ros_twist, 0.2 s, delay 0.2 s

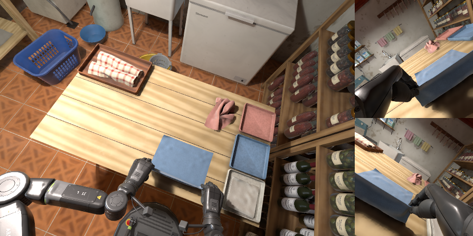R 444 -111 83, 36 13 -92, 93 4 36, 0, tips 13 41 126, 22 50 126, 3 49 127, -13 47 121, -28 49 109. L 443 132 82, 35 -12 -93, -93 6 -35, 0, tips 15 -41 125, 21 -51 126, 3 -47 125, -13 -47 122, -28 -49 110. Base. Camera 378 65 858, 39 5 -92, 34 -93 9

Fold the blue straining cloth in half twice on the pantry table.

right_twist: {linear: {x: 0.075, y: -0.006, z: -0.001}, angular: {x: -0.02, y: 0.53, z: -0.01}}
right_gripper: {position: 0.000}
right_thumb: {thumb_x: 0.000, thumb_y: 0.000, thumb_z: 0.000}
right_index: {index_x: 0.000, index_y: 0.000, index_z: 0.000}
right_middle: {middle_x: 0.000, middle_y: 0.000, middle_z: 0.000}
right_ring: {ring_x: 0.000, ring_y: 0.000, ring_z: 0.000}
right_little: {little_x: 0.000, little_y: 0.000, little_z: 0.000}
left_twist: {linear: {x: 0.080, y: 0.001, z: 0.000}, angular: {x: 0.02, y: 0.50, z: 0.00}}
left_gripper: {position: 0.000}
left_thumb: {thumb_x: -0.002, thumb_y: 0.011, thumb_z: 0.005}
left_index: {index_x: -0.001, index_y: -0.005, index_z: 0.000}
left_middle: {middle_x: 0.005, middle_y: 0.001, middle_z: 0.000}
left_ring: {ring_x: 0.000, ring_y: 0.000, ring_z: 0.000}
left_little: {little_x: 0.000, little_y: 0.000, little_z: 0.000}
cmd_vel: {linear: {x: 0.000, y: 0.000}, angular: {z: 0.00}}
